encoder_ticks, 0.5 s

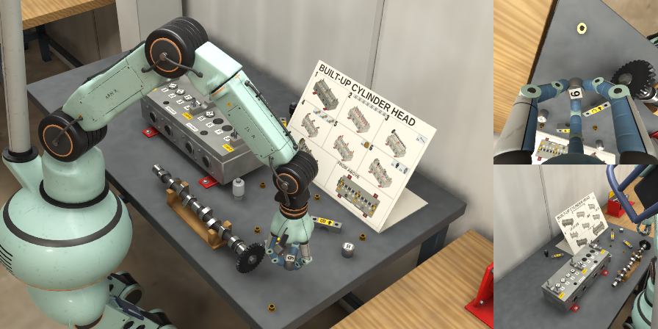R joints 62 36 94 11 45 -159, 239 -477 902, 1 -1 -100, 0 100 -1, 24, tips 0 -20 146, 18 10 146, -17 10 146. Torso joints 265. Base. Camera -476 -1208 1988, 49 61 -62, 79 -62 1
2748,2461,3121,2168,2563,244,24,0,-20,146,18,10,146,-17,10,146,265,0,0,2048

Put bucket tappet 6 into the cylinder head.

2656,2253,3313,2156,2569,345,9,0,-7,140,2,0,137,-3,2,138,265,0,0,2048
